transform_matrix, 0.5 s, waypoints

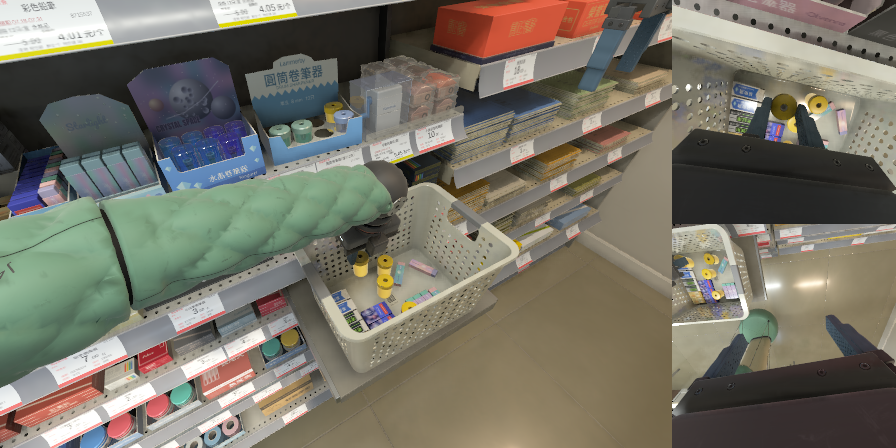R 574 -493 1376, 0 0 -100, 0 -100 0, 110. L 740 -166 1051, 24 -3 -97, -14 -99 0, 34. Camera 417 97 1533, 61 -39 -69, -58 -82 -5
right matrix: 1.000 0.000 -0.002 0.574 0.000 -1.000 0.002 -0.493 -0.002 -0.002 -1.000 1.376; gripper: 0.110
left matrix: 0.962 -0.139 0.236 0.740 -0.135 -0.990 -0.034 -0.166 0.238 0.000 -0.971 1.051; gripper: 0.034

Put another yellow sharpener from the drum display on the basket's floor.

right matrix: 1.000 0.000 -0.001 0.574 0.000 -1.000 0.001 -0.492 -0.001 -0.001 -1.000 1.376
left matrix: 0.945 -0.138 0.296 0.737 -0.132 -0.990 -0.041 -0.167 0.299 0.000 -0.954 0.996; gripper: 0.033
